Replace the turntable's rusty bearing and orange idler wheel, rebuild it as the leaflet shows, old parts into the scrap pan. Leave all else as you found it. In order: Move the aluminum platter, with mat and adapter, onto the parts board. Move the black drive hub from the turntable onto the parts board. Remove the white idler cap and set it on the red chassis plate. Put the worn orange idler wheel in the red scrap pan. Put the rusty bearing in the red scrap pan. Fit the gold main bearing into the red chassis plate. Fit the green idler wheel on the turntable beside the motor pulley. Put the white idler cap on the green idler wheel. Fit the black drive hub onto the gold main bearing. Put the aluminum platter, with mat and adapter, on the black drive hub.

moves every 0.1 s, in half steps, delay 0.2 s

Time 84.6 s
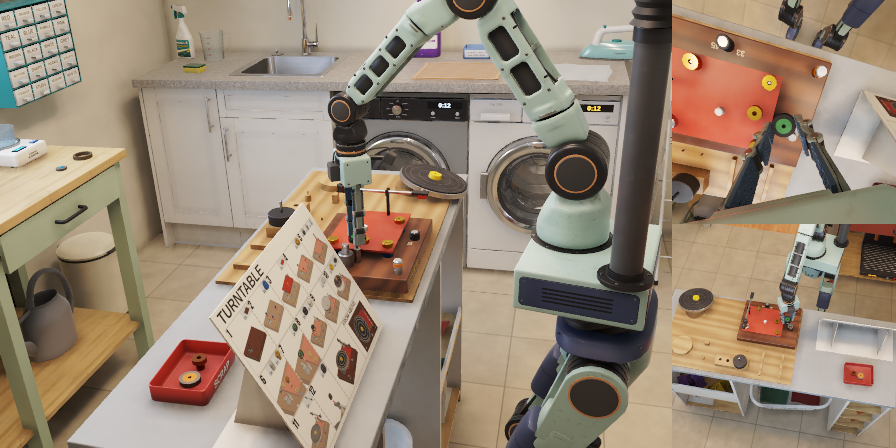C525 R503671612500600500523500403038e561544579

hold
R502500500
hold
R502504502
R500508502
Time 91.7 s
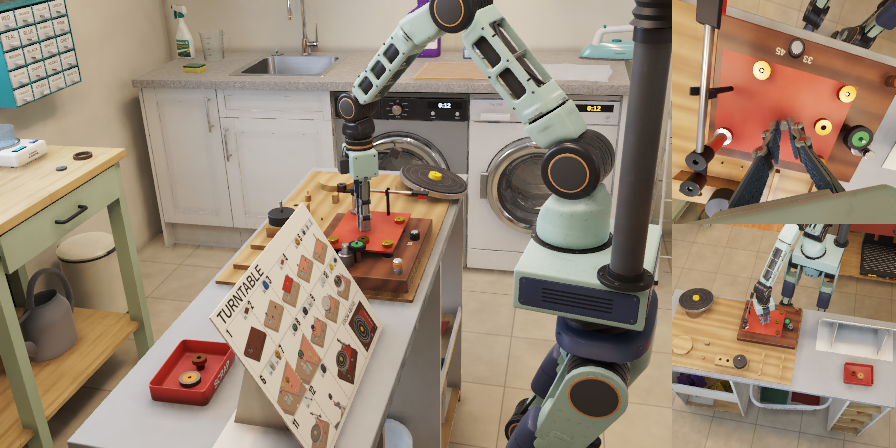C525 R508678642500600500523500403014e557552595

hold
R500492500
R500484496
R496474480
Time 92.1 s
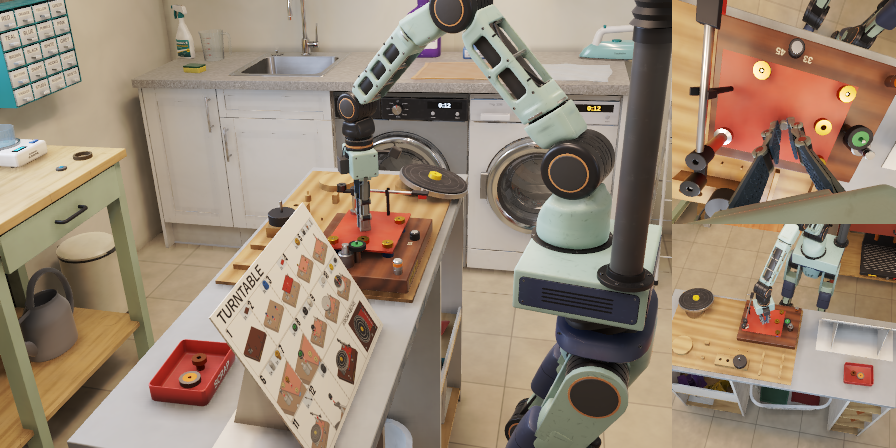C525 R508678642500600500523500403014e557552595

R493468460
R488466435
R487468415
R486476403
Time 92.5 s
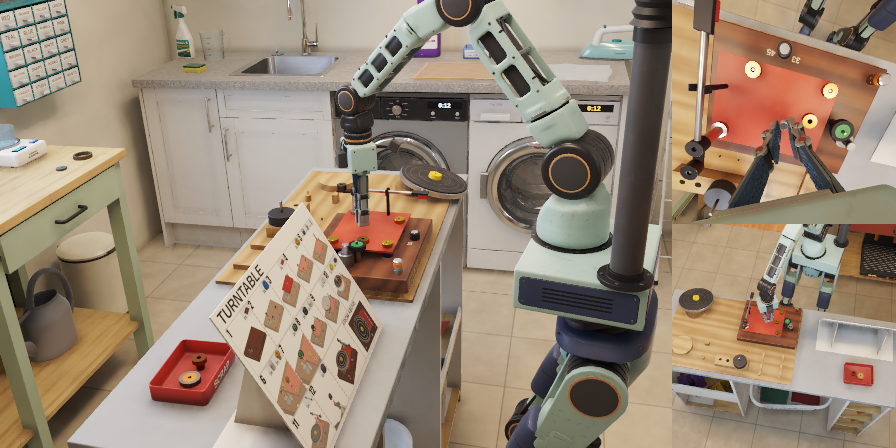C525 R507671633500600500523500403014e560548589

R486484407
R488500431
R492510456
R496510480
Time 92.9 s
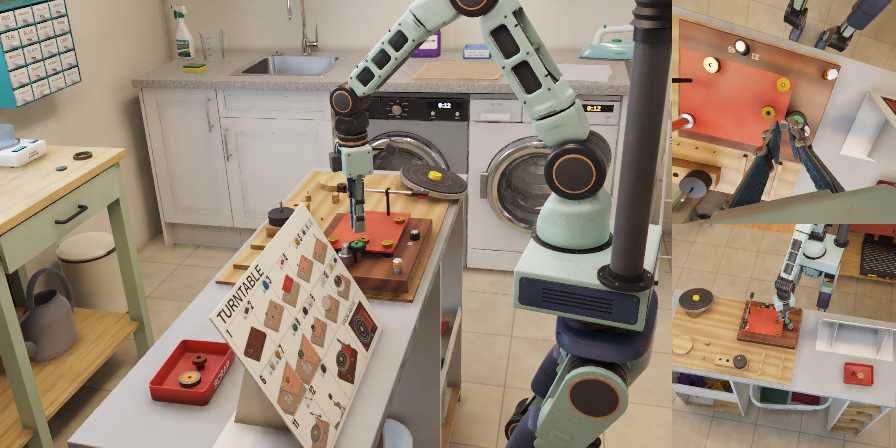C525 R504667616500600501523501403014e563543581

hold
R500500500
hold
hold
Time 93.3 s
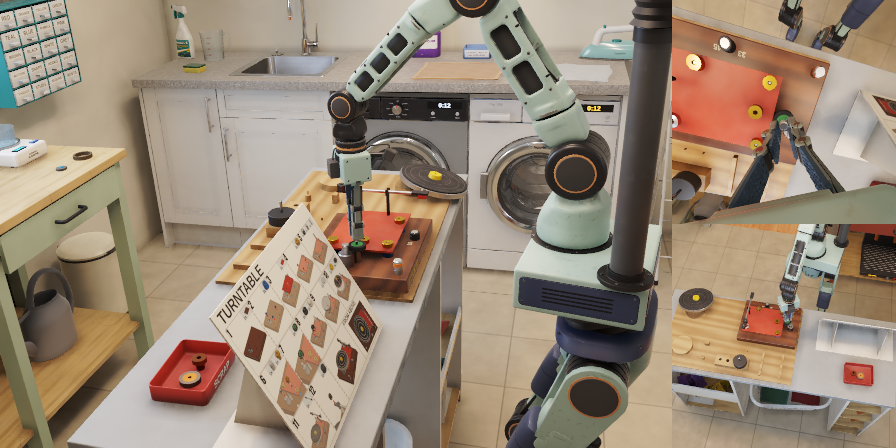C525 R503669612500600500523500403014e562543579

R500502500
R500506500
R500508500
R500508500
R500508500
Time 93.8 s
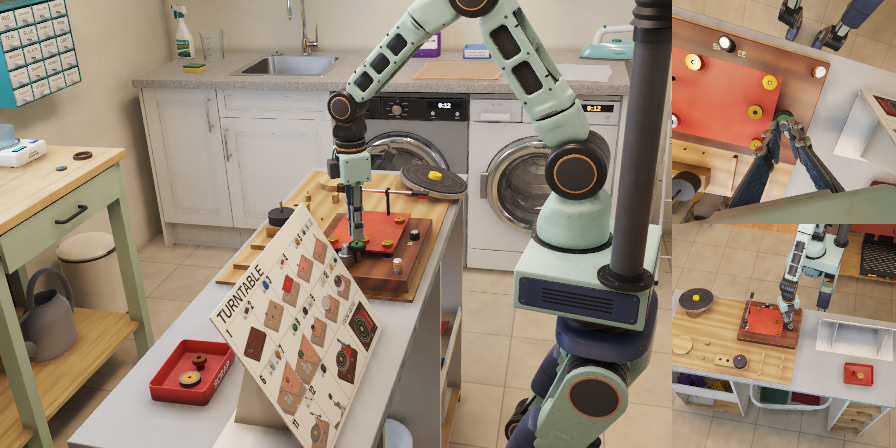C525 R503670612500600500523500403014e562544580

R500508500
R500510500
R502510500
hold
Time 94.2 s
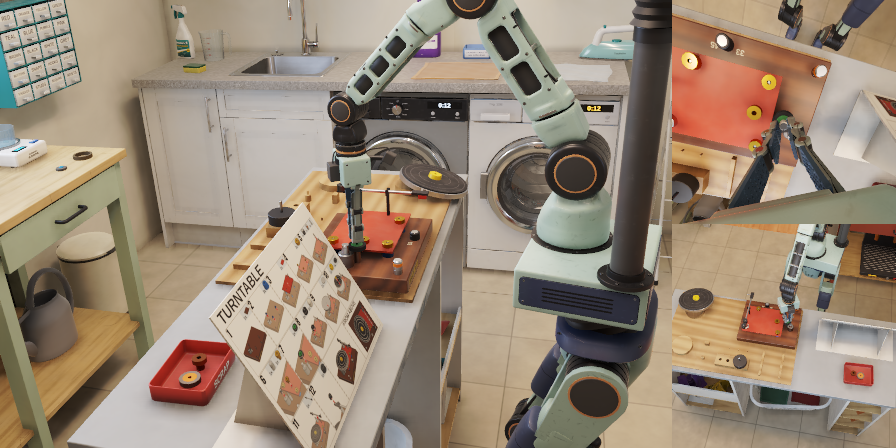C525 R503671612500600500523500403014e561544580

hold
R502506500
R502508500
R502510502
hold
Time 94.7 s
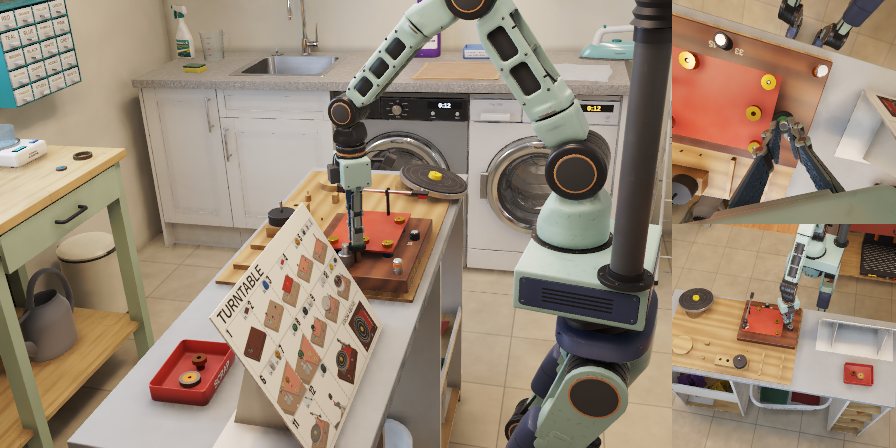C525 R503672612500600500523500403014e561544580

hold
R502506500
R502502500
R502500500
R502498500
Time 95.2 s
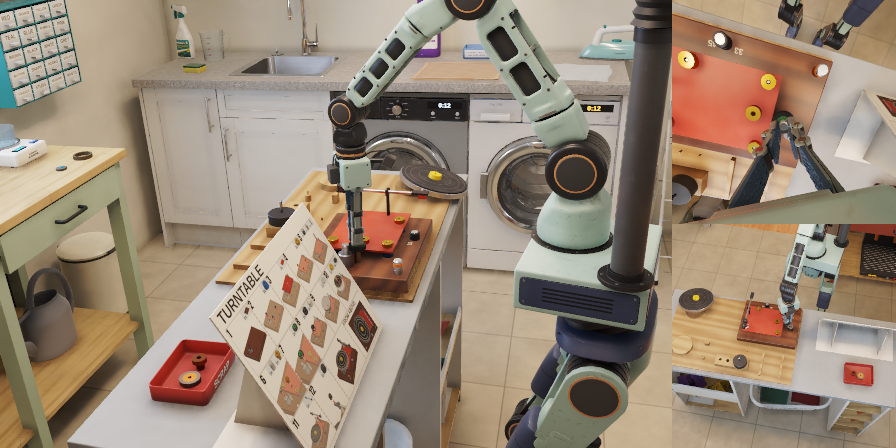C525 R503672612500600500523500403014e561545580

hold
hold
R502498500500500500518
hold
hold
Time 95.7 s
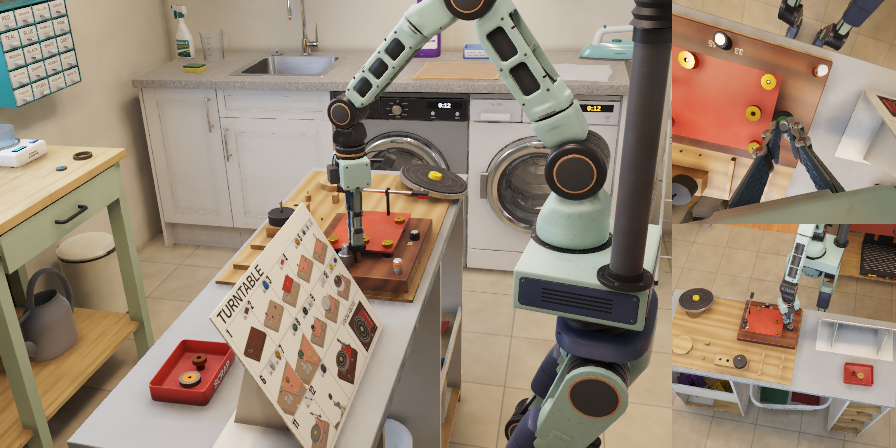C525 R503672612500600500523500403014e561545580

hold
hold
hold
R500492500
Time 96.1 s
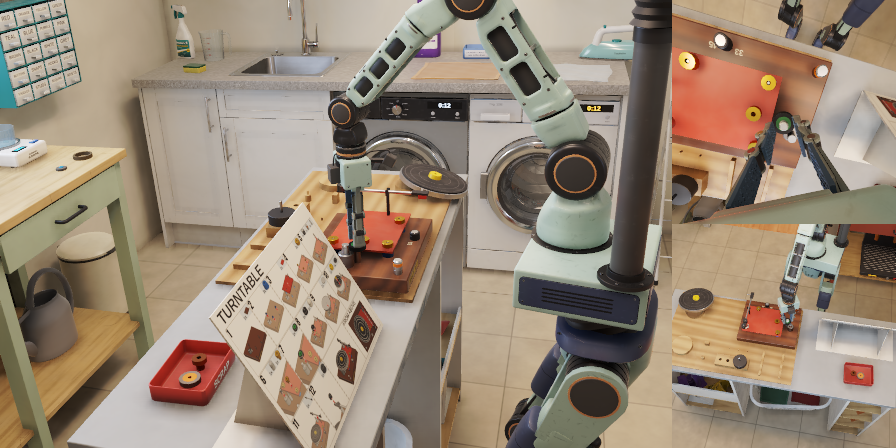C525 R503672612500600500523500403032e561544580

R500478500
R493468511500502500492
R480466528500506502500
R464470551501514506500
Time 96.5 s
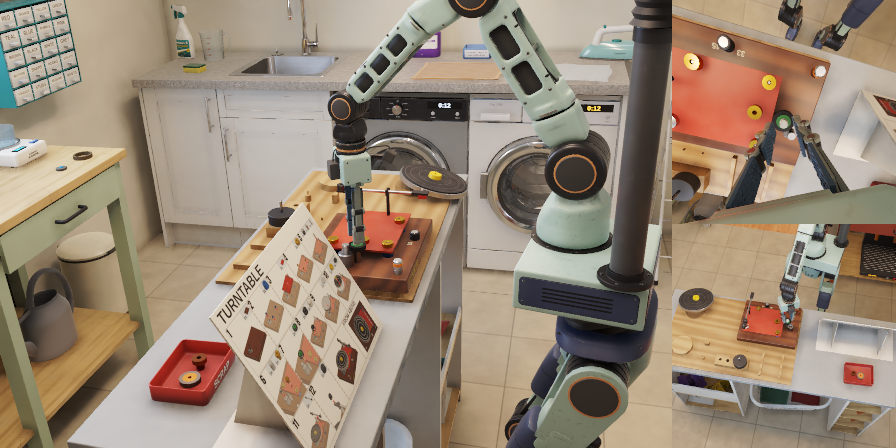C525 R503669612500600500523500403032e562544580

R450478572501522508500
R441486587501526510500e462530527
R438494592503530510500e460536529
R437496588503532512500e465538535
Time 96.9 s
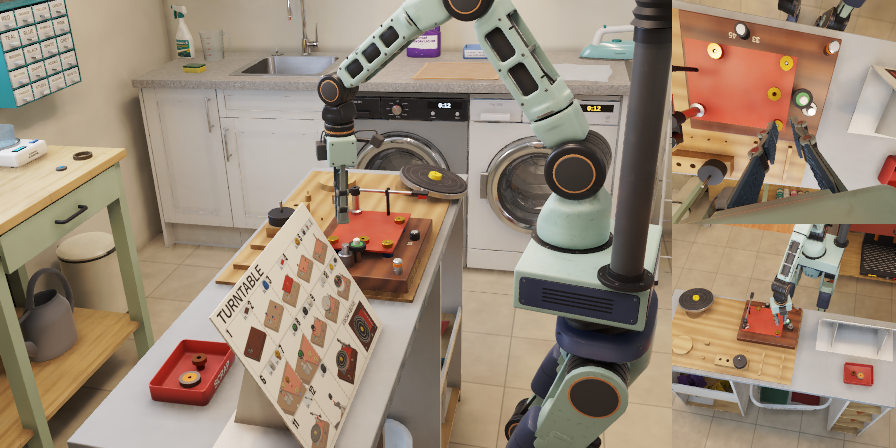C525 R493662627495600501508501400024e558547584

R439498589503534514500
R439500589503536514500
R437504590503536514500
R437506590503536516500
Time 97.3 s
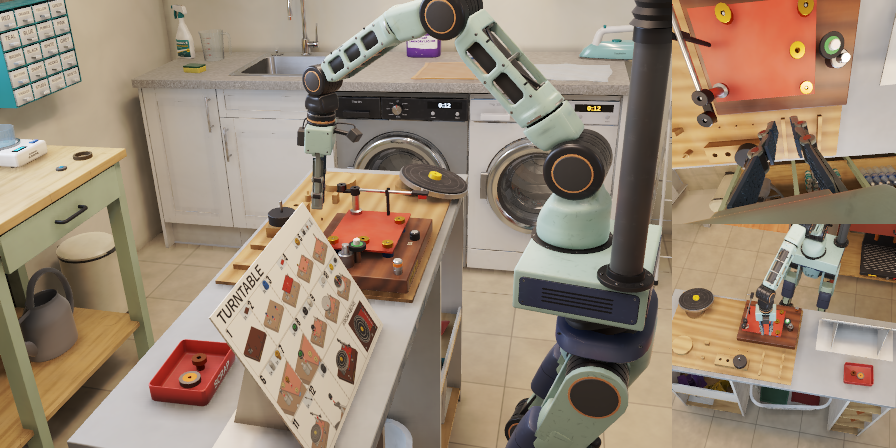C525 R481662644488599504486502401024e552554590

R440508591503534516500
R440510591505532514500
R437514590505528512500
R448516577503520510500
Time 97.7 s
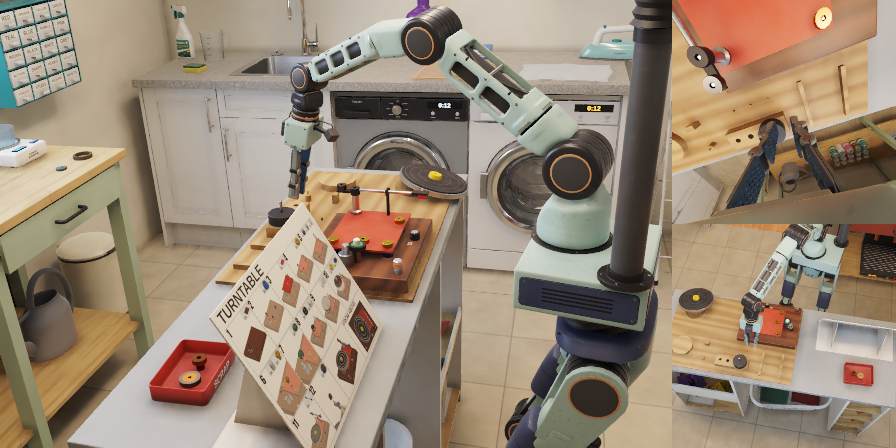C525 R466663666480597511458501409024e542571602

R463518555503514506500
R479514532502508504500
R489506513
hold
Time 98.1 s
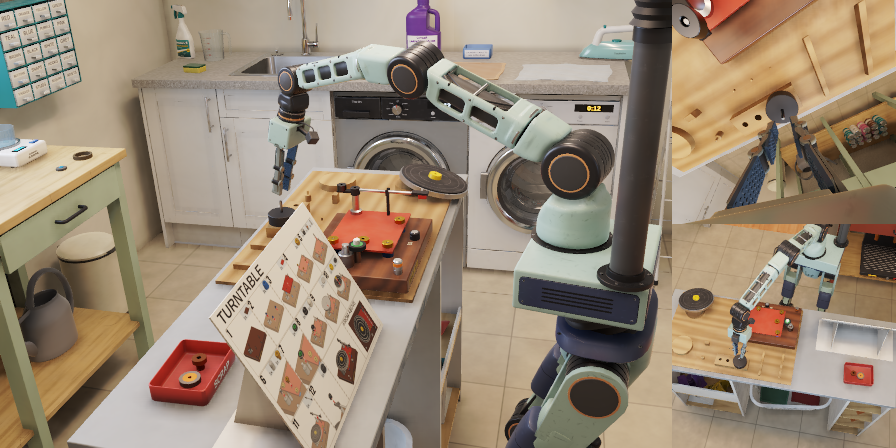C525 R458666678478597514448500415024e538585609

hold
hold
R498514498
R498528498
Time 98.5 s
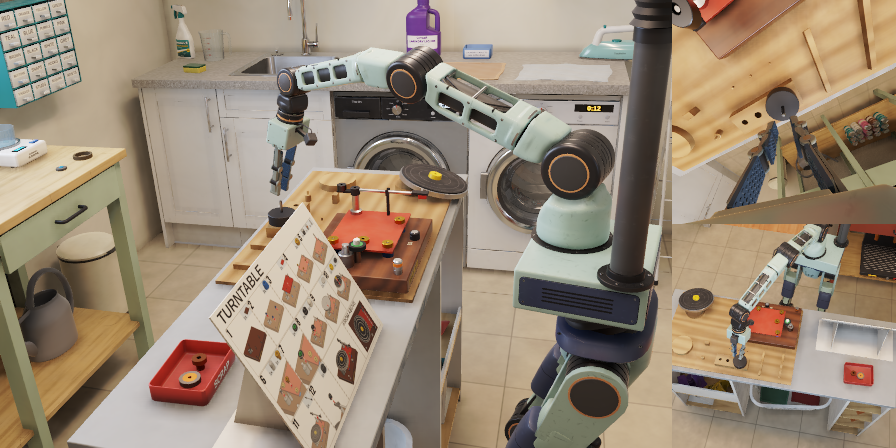C525 R457666679477596515448500415024e537587610

R500536498
R500534498
R500530498
R500522500
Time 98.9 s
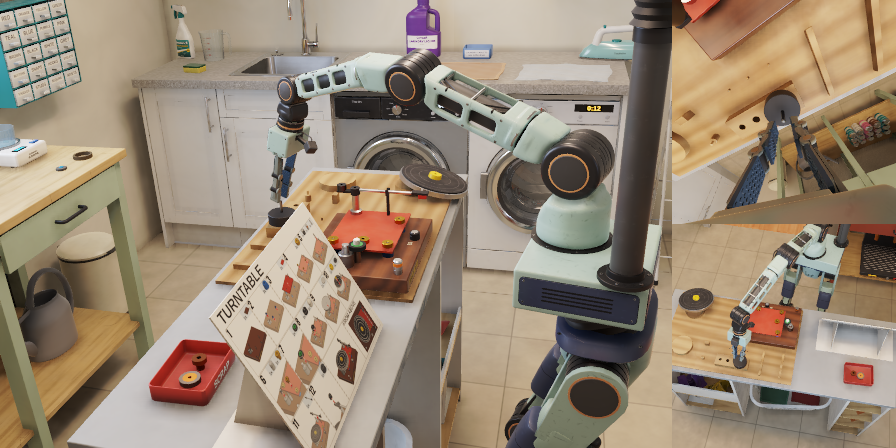C525 R457673679477596515448500415024e536589610

R500512500
R500506500
hold
hold
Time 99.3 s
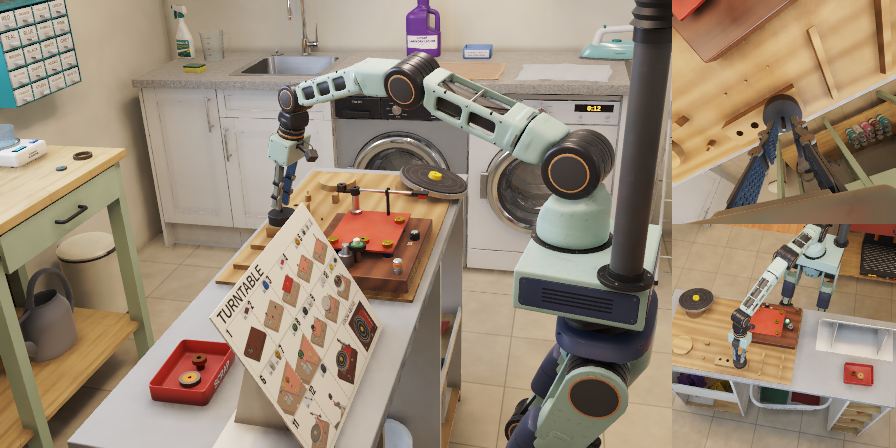C525 R457676679477596515448500415024e536590610

R500500500500500500476
hold
hold
hold
